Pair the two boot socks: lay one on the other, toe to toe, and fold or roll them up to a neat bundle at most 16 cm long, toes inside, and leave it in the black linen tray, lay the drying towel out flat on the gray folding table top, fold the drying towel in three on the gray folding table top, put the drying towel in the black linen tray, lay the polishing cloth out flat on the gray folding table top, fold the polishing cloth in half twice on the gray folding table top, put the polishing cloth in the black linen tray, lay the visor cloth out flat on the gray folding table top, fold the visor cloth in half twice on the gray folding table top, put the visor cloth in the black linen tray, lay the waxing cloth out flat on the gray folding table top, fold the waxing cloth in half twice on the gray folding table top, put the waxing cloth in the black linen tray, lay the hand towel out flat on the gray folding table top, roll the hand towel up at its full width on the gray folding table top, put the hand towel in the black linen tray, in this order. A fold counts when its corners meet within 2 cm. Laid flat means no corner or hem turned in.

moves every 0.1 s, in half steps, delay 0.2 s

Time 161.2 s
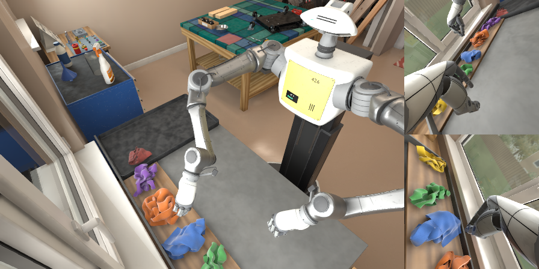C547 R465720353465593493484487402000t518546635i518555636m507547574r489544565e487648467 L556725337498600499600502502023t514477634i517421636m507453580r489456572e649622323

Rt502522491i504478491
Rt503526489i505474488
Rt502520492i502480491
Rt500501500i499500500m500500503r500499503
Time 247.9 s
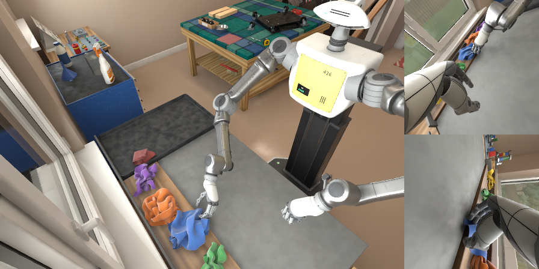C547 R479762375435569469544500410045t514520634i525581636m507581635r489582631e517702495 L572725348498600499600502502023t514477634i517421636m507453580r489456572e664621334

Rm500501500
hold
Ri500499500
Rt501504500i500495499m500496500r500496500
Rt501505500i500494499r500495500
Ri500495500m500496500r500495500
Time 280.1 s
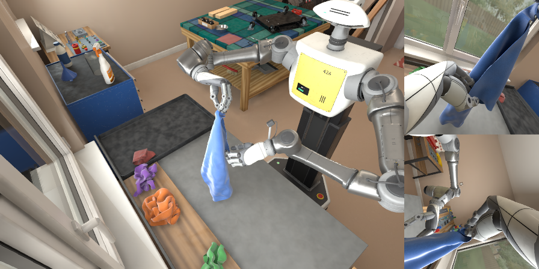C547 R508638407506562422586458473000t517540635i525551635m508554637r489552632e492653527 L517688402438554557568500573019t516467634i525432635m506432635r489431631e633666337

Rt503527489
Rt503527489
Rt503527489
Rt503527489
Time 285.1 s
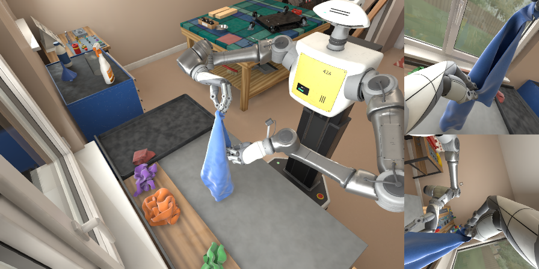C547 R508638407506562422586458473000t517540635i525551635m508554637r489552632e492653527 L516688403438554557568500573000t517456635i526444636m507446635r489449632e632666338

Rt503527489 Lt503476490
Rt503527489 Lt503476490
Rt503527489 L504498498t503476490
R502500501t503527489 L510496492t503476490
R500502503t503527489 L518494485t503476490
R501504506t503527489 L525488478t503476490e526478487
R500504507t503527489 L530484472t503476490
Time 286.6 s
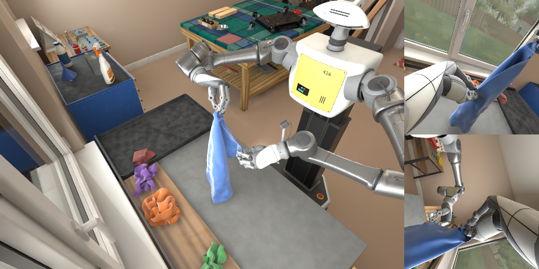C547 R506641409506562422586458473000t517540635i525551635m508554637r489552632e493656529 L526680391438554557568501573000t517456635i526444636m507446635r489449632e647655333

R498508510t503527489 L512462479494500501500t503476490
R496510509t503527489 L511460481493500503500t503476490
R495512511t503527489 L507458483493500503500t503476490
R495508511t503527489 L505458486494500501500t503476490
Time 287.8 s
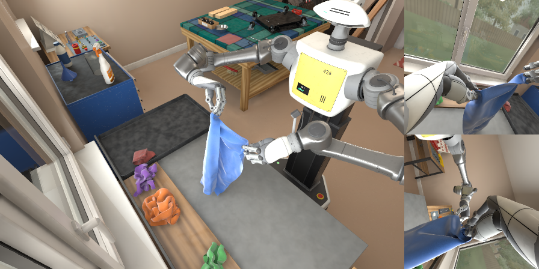C547 R503646413506562422586458473000t517540635i525551635m508554637r489552632e494658533 L529663383437558552568509573000t517456635i526444636m507446635r489449632e654639332

R503498502t503527489 Lt503476490
Rt503527489 Lt503476490
R503498502t503527489 Lt503476490
Rt503527489 Lt503476490
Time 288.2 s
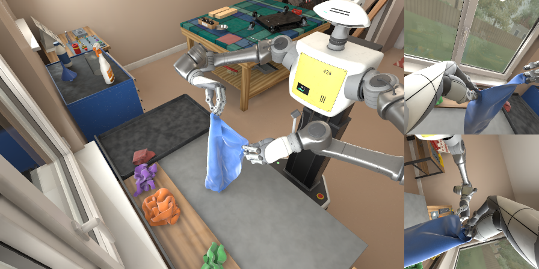C547 R503646413506562422586458473000t517540635i525551635m508554637r489552632e494658533 L529663383437558552568509573000t517456635i526444636m507446635r489449632e654639331

Rt503527489 Lt503476490
Rt503527489 Lt503476490
Rt503527489 Lt503476490
Rt503527489 Lt503476490
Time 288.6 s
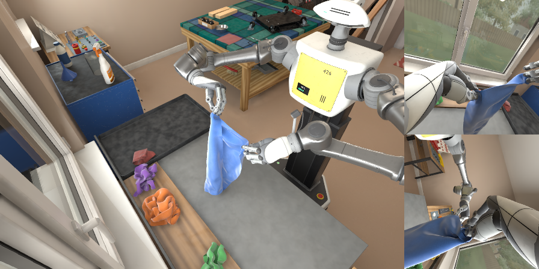C547 R503646413506562422586458473000t517540635i525551635m508554637r489552632e494658533 L529663383437558552568509573000t517456635i526444636m507446635r489449632e654639331

Rt503527489 Lt503476490
Rt503527489 Lt503476490
Rt503527489 Lt503476490
Rt503527489 Lt503476490
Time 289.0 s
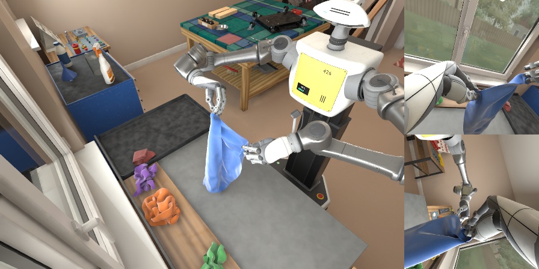C547 R503646413506562422586458473000t517540635i525551635m508554637r489552632e494658533 L529663383437558552568509573000t517456635i526444636m507446635r489449632e654639331

Rt503527489 Lt503476490
Rt503527489 Lt503476490
Rt503527489 Lt503476490
Rt503527489 Lt503476490
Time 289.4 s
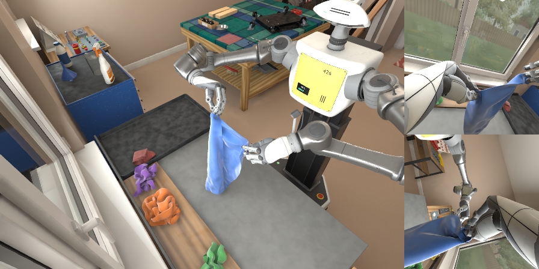C547 R503646413506562422586458473000t517540635i525551635m508554637r489552632e494658533 L529663383437558552568509573000t517456635i526444636m507446635r489449632e654639331

Rt503527489 Lt503476490
Rt503527489 Lt503476490
Rt503527489 Lt503476490
Rt503527489 Lt503476490
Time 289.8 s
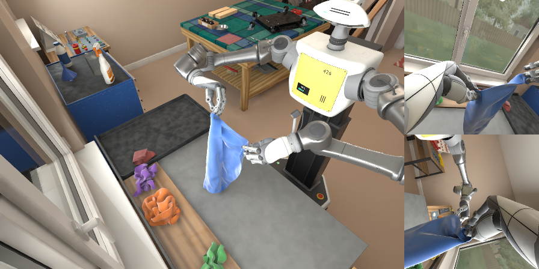C547 R503646413506562422586458473000t517540635i525551635m508554637r489552632e494658533 L529663383437558552568509573000t517456635i526444636m507446635r489449632e654639331

Rt503527489 Lt503476490
Rt503527489 Lt503476490
Rt503527489 Lt503476490
Rt503527489 Lt503476490
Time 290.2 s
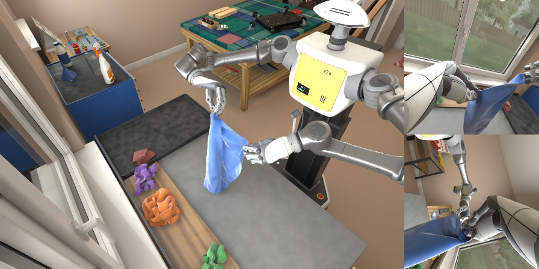C547 R503646413506562422586458473000t517540635i525551635m508554637r489552632e494658533 L529663383437558552568509573000t517456635i526444636m507446635r489449632e654639331

Rt503527489 Lt503476490
Rt503527489 Lt503476490
Rt503527489 Lt503476490
Rt503527489 Lt503476490
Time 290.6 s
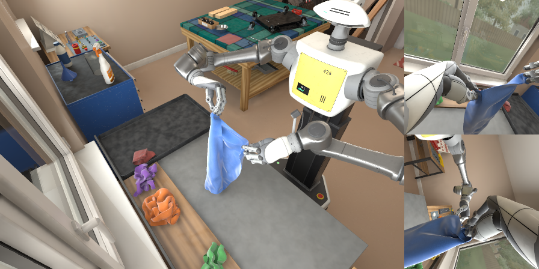C547 R503646413506562422586458473000t517540635i525551635m508554637r489552632e494658533 L529663383437558552568509573000t517456635i526444636m507446635r489449632e654639331

Rt503527489 Lt503476490
Rt503527489 Lt503476490
Rt503527489 Lt503476490
Rt503527489 Lt503476490
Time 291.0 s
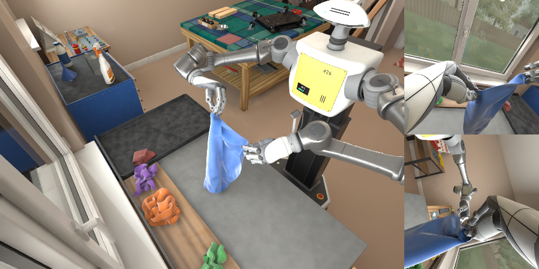C547 R503646413506562422586458473000t517540635i525551635m508554637r489552632e494658533 L529663383437558552568509573000t517456635i526444636m507446635r489449632e654639331

Rt503527489 Lt503476490
R503498502501502498500t503527489 Lt503476490
R503498502503504492500t503527489 L503496500t503476490
R503498502503510485500t503527489 L503494500497500500500t503476490
R500500503503514482500t503527489 L501492498t503476490
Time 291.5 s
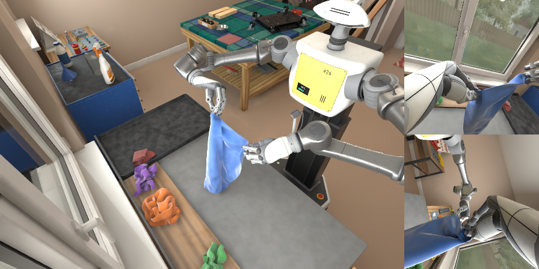C547 R503646413506563422586457472000t517540635i525551635m508554637r489552632e494658533 L529663383437558552568509573000t517456635i526444636m507446635r489449632e654639331

R500500503504516481500t503527489 L503492500497502500500t503476490
R500500503505516479500t503527489 L503492500t503476490
R500500503506516477500t503527489 L504492498t503476490
R502500501503516478500t503527489 L502490497t503476490
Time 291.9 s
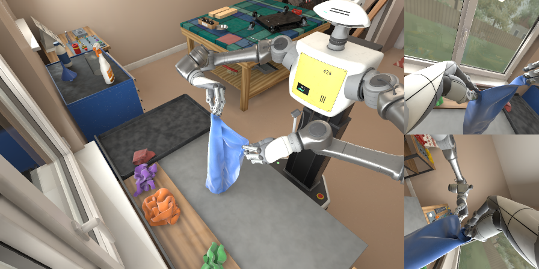C547 R503646413507564424577448463000t517540635i525551635m508553637r489552632e494659536 L529662382437559551568510572000t517456635i526444636m507446635r489449632e655638332

R503500502503516478500t503527489 L501490498497500500500t503476490
R502500504505516479500t503526489 L503490500497502500500t503476490
R502500504505516479500t503526489e502484521 L503492500t503476490
R502502501505518479500t503526489 L504492498t503476490
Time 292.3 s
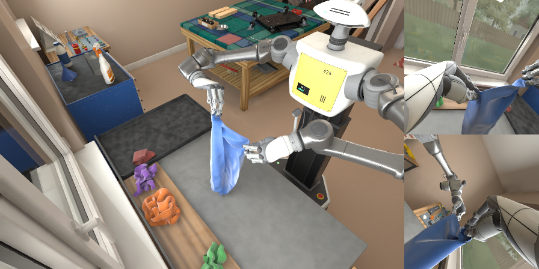C547 R504646414509566425563438453000t517540635i525551635m508553637r489552632e495658541 L529661381437559551569511572000t517456635i526444636m507446635r489449632e655637332

R502500501505518479500t503526490 L504492498497500500500t503476490
R502500501503516478500t503526490 L503492500t503476490
R503500502503516478500t503526490 L500492500t503476490
R500500503505516479500t503526490 L501490498498502499500t503476490
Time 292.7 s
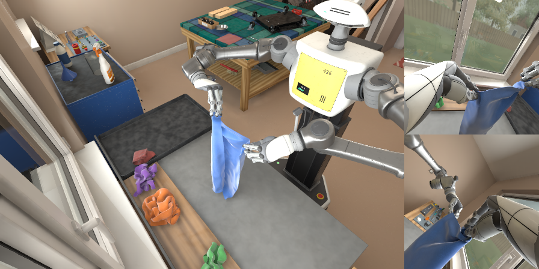C547 R504647414510568427546432443000t517540635i525551635m508553636r489552632e495654546 L530659381438560551569512571000t517456635i526444636m507446635r489449632e656635332

R502498504505516479500t503526490 L503490500t503476490
R502500504505518479500t503526490 L504492498497502500500t503476490
R500500503504518481500t503526490 L503490500t503476490
R500500500504518481500t503526490 L503490500t503476490
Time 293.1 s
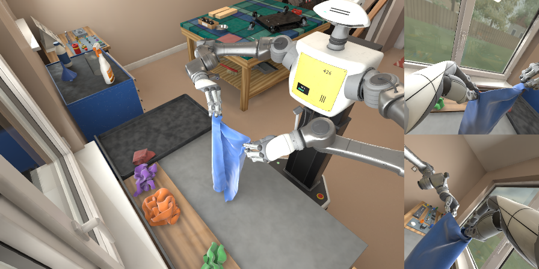C547 R504647414513569429528428436000t517540635i525552635m508553636r489552632e496648550 L530658380439560551570512570000t517456635i526444636m507446635r489449632e656633332

R499502502505518479500t503526490 L503490500t503476490
R502500504505516479500t503526490 L501492498497500500500t503476490
R508502503503514478500t503526490e498546496 L501492498t503476490
R502504501503516478500t503526490 L503492500t503476490
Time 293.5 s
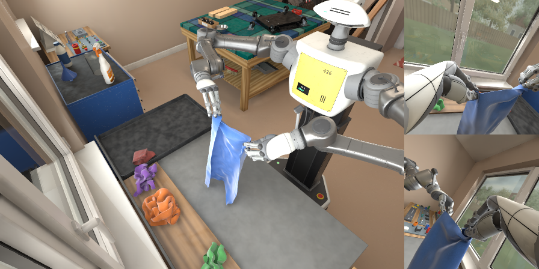C547 R503648414514570430508428431000t517540635i525552635m508553636r489552632e497636554 L530656380439561551570513570000t517456635i526444636m507446635r489449632e657632332

R499502502503518478500t503526490 L503492500500502500500t503476490
R500500503504518476500t503526490 L503492500497502500500t503476490
R502500501505516479500t503526490 L503492500t503476490
R502500501505516479500t503526490 L504490498t503476490
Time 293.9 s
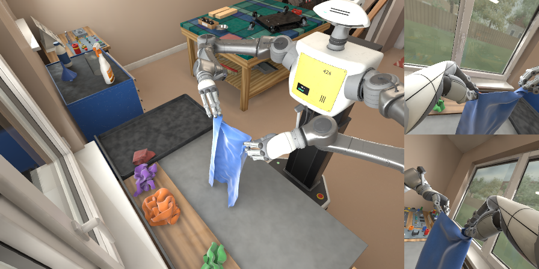C547 R504648415517570431489431428000t517540635i525552635m508553636r489552632e497648554 L530655380439561550571514569000t517456635i526444636m507446635r489449632e657631332

R500502503505518479500t503526490 L504492498500502500500t503476490
R500502503503518478500t503526490 L501492498497502500500t503476490
R502500501503516478500t503526490 L500492500t503476490
R502500501505516479500t503526490 L502492501t503476490
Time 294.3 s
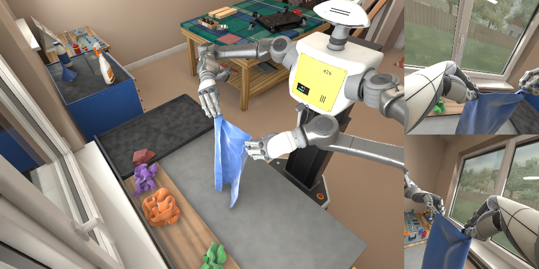C547 R504649415520570431469438428000t517541635i525552635m508553637r489552632e498657552 L530654379439562550571514569000t517456635i526444636m507446635r489449632e658630332

R502502501507516480500t503526490 L504492501t503476490
R500500503505516479500t503526490 L504490498497502500500t503476490
R503498502505516479500t503526490 L503490500t503476490
R503502502505516479500t503526490 L503490500t503476490
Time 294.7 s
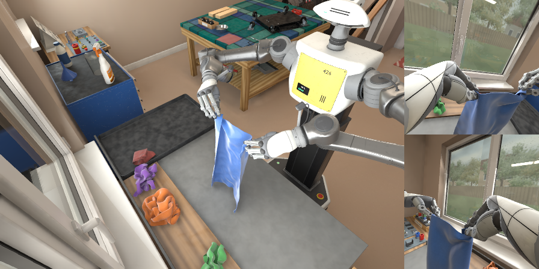C547 R503649415523569431451447431000t517541635i525552635m508554637r489552632e498663550 L530652379439562549572515568000t517456635i526444636m507446635r489449632e658629332

R503502502505518479500t503526489 L503492500t503476490
R502500501505518479500t503526489 L503492500497502500500t503476490
R500500503505516479500t503526490 L503492500t503476490
R500502503505516479500t503526490 L503490500t503476490
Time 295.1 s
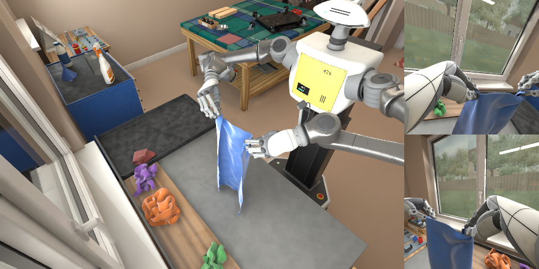C547 R504649415525568431435459436000t517541635i525552635m508554637r489552632e498666547 L530651378440563549572516567000t517456635i526444636m507446635r489449632e658627333

R502502504505516479500t503526490 L503490500t503476490
R503500502507516480500t503526490 L503490500497500500500t503476490
R502498501505514482500t503526490 L501492498t503476490
R502500501505510486500t503526489 L501494498t503476490
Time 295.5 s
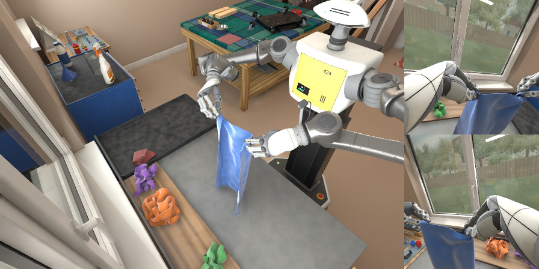C547 R504650415528566430422472443000t517541635i525552635m508554637r489552632e497667544 L530649378440563549573517567000t517456635i526444636m507446635r489449632e659626333

R502500501503506492500t503526489 L503496500500502500500t503476490
Rt503526490 Lt503476490
R503498502t503525490 Lt503476490
Rt503525490 Lt503476490
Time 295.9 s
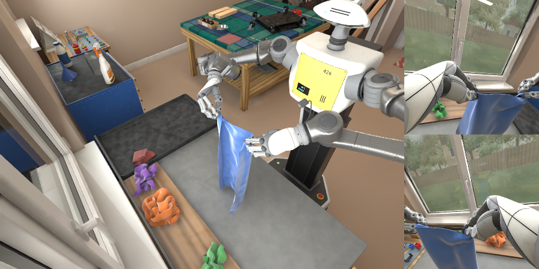C547 R504650415529565430416483449000t517541635i525552635m508554637r489552632e497667542 L530648377440564549573518566000t517456635i526444636m507446635r489449632e659625333

Rt503525490 Lt503476490
Rt503526490 Lt503476490
Rt503526490 Lt503476490
Rt503526490 Lt503476490
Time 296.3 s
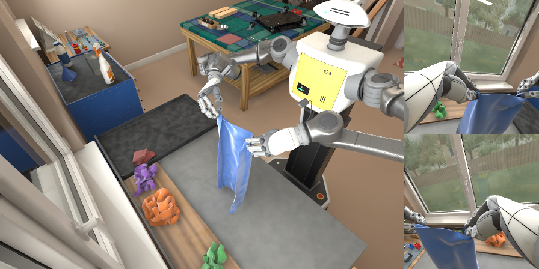C547 R504650415529565430416483449000t517541635i525552635m508554637r489552632e497667542 L530648377441564549573518566000t517456635i526444636m507446635r489449632e659625333

Rt503525489 Lt503476490
Rt503526489 Lt503476490
Rt503526489 Lt503476490
Rt503526490 Lt503476490
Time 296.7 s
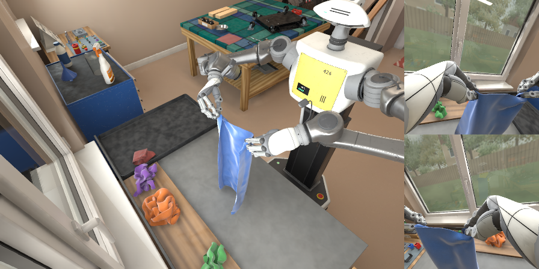C547 R504650415529565430416483449000t517541635i525552635m508554637r489552632e497667542 L530648377441564549573518566000t517456635i526444636m507446635r489449632e659625333

Rt503526490 Lt503476490
Rt503526490 Lt503476490
Rt503526490 Lt503476490
Rt503526490 Lt503476490
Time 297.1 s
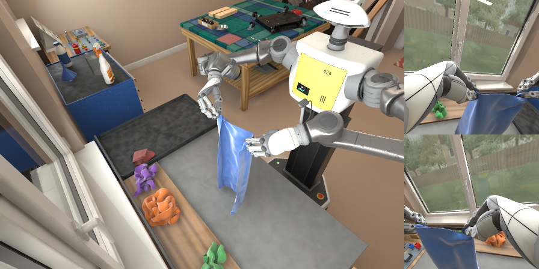C547 R504650415529565430416483449000t517541635i525552635m508553637r489552632e497667542 L530648377441564549573518566000t517456635i526444636m507446635r489449632e659625333

Rt503526490 Lt503476490
Rt503526489 Lt503476490
R502498504500504500500t503526489 L502498501498500499500t503476490
R502498504503510500500t503526489 L502498501497498498500t503476490
R502498504506516502500t503525490 L502496501495498497500t503476490e493482503
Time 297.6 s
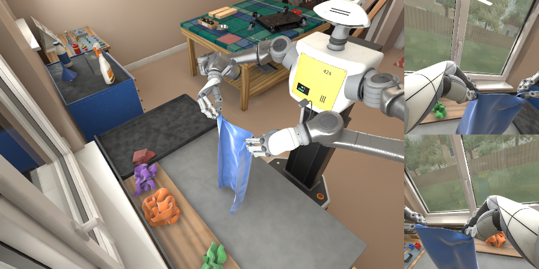C547 R504650415529565430416483449000t517541635i525552635m508554637r489552632e497667542 L530648377441564549573518566000t517456635i526444636m507446635r489449632e659625333

R502496504510520502500t503525490 L504496501493498495500t503476490
R502496504510524502500t503526490 L506496499492498494500t503476490
R504496505510526502500t503526490 L506498499493498493500t503476490
R504498505510526502500t503526490 L504498498493498493500t503476490
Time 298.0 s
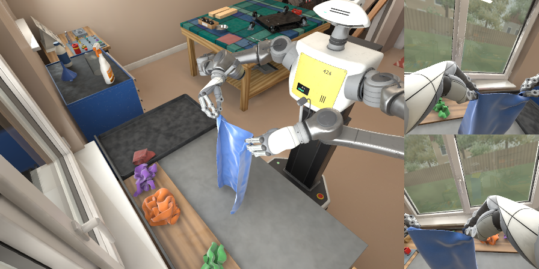C547 R503650416520569430410485459000t517541635i525552635m508553637r489552632e496665538 L531648377442568545573518566000t517456635i526444636m507446635r489449632e659622333

R502496504510526502500t503526489 L503496500492498494500t503476490
R502496504510526502500t503526489 L503496500492500494500t503476490
R505496503510524502500t503526489 L504496501492500494500t503476490
R505496503510524502500t503525489 L503496500490498493500t503476490
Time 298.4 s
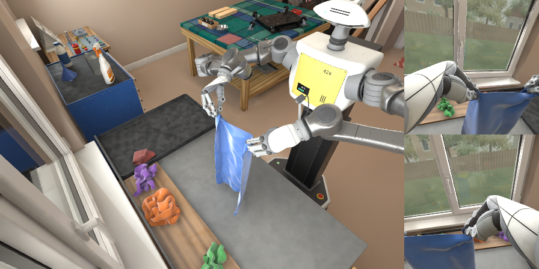C547 R502650416505574433404485476000t517541635i525552635m508553636r489552632e494662531 L531648376445573541573518566000t517456635i526444636m507447635r489449632e658618334

R503496502512526504500t503526489e493472454 L504496501491498491500t503476490
R502498504512526504500t503526489 L503496502493498493500t503476490
R503498502510526502500t503526490e496464458 L504498501492498494500t503476490
R503498502509522501500t503526490e496460468 L503498500493498495500t503476490
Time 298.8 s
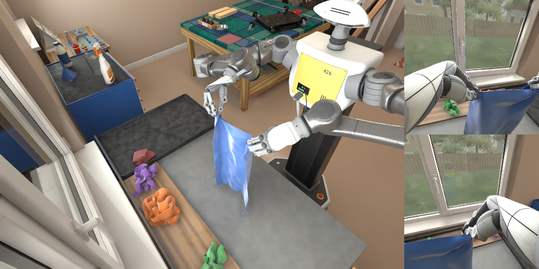C547 R502650417492579439402484493000t517541635i525551635m508553636r489552632e493657521 L531648375449578536573518566000t517456635i526444636m507447635r489449632e657615335

R502496504509516501500t503526489e497462476 L502498501495498497500t503476490
R502496504506510502500t503526489 Lt503476490
Rt503526489 L502496504498500499500t503476490
Rt503526489 Lt503476490
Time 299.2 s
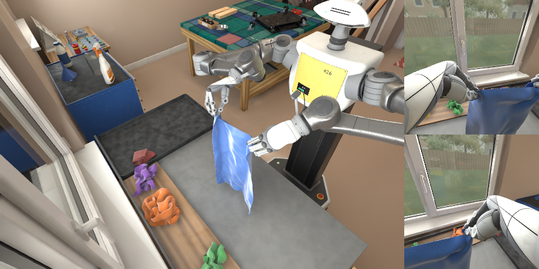C547 R502650417482582445402483506000t517541635i525551635m508553636r489552632e492649514 L532648375451581532573518566000t517455635i526444636m507447635r489449632e655612336

Rt503526489 Lt503476490
Rt503526489 Lt503476490
Rt503526489 Lt503476490
Rt503526489 Lt503476490
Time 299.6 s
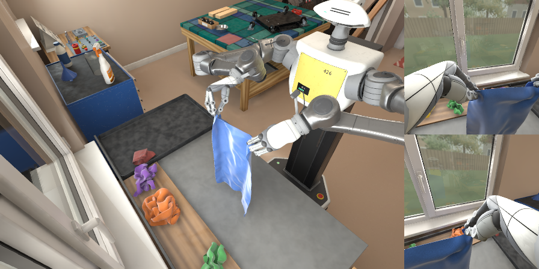C547 R502650417482582446402483507000t517541635i525551635m508553636r489552632e492648513 L532648375451581532573518566000t517455635i526444636m507447635r489449632e655612336

Rt503526489 L502498501t503476490
Rt503526489 Lt503476490
Rt503526489 Lt503476490
Rt503526489 Lt503476490
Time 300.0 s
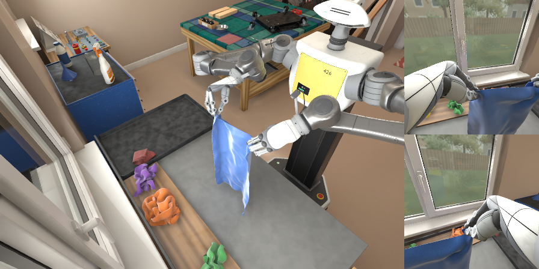C547 R502650417482582446402483507000t517541635i525551635m508553636r489552632e492648513 L532648375451581532573518566000t517455635i526444636m507447635r489449632e655612336

Rt503526489 Lt503476490
R500500503t503526489 Lt503476490
Rt503526489 Lt503476490
R500500503t503526489 Lt503476490
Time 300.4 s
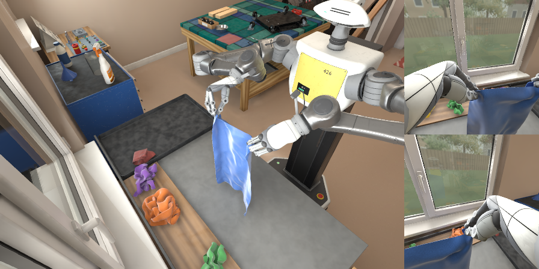C547 R502650417482582446402483507000t517541635i525551635m508553636r489552632e492648513 L532648375451581532573518566000t517455635i526444636m507447635r489449632e655612336

Rt503526489 Lt503476490
Rt503526489 Lt503476490
Rt503526489 Lt503476490
Rt503526489 Lt503476490
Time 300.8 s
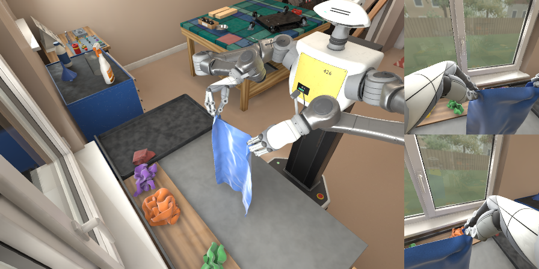C547 R502650417482582446402483507000t517541635i525551635m508553636r489552632e492648513 L532648375451581532573518566000t517455635i526444636m507447635r489449632e655612336

Rt503526489 Lt503476490
Rt503526489 Lt503476490
Rt503526489 Lt503476490
Rt503526489 Lt503476490
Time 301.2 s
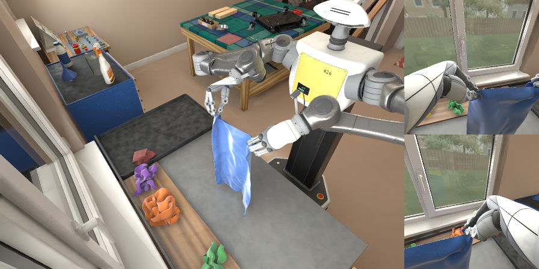C547 R502650417482582446402483507000t517541635i525551635m508553636r489552632e492648513 L532648375451581532573518566000t517455635i526444636m507447635r489449632e655612336

Rt503526489 Lt503476490
Rt503526489 Lt503476490
Rt503526489 Lt503476490
Rt503526489 Lt503476490
Rt503526489 Lt503476490
Rt503526489 Lt503476490
R502496497500498500500t503526489e499490502 L509496501500502500500t503476490
R506490487500492497500t503526489e499480502 L520492499502504501500t503476490
R510484475500486497500t503526489e498470503 L533488494503508500500t503476490
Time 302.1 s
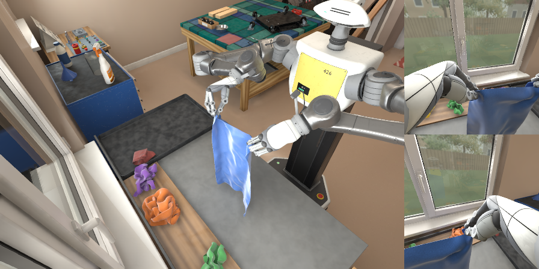C547 R502650417482582446402483507000t517541635i525551635m508553636r489552632e492648513 L532648375451581532573518566000t517455635i526444636m507447635r489449632e655612336

R514482466500482497500t503526489e499472494 L546482491503510500500t503476490
R514482459500480497500t503526489 L551480490504512501500t503476490
R515480454500480497500t503526490 L550480491504512501500t503476490
R514484456500480497500t503526490 L546484493504512498500t503476490
